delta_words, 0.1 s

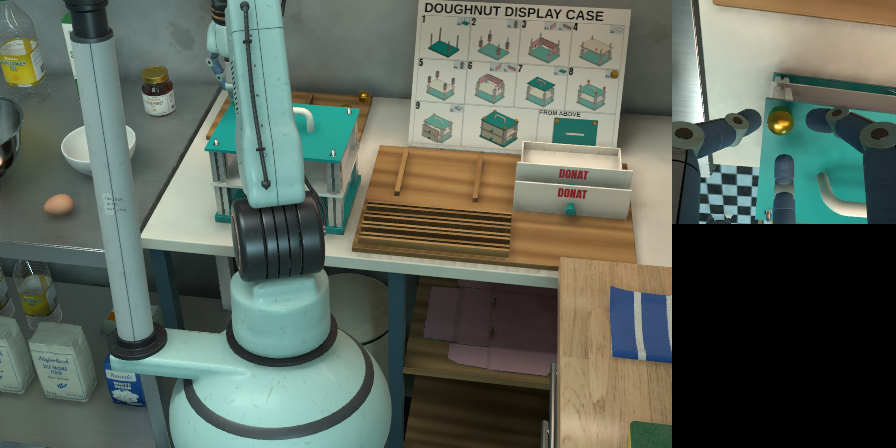R -215 884 1561, 1 100 6, 82 3 -57, 43, tips 0 -30 146, 26 14 146, -26 15 146. Base. Camera 1088, -2 61 79, 100 3 0

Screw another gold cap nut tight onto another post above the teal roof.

R right 6 up 7 near 1 tipaway 1 ccw 9 tipright 2 open 1t500500500i500500500m500500500 B500500500
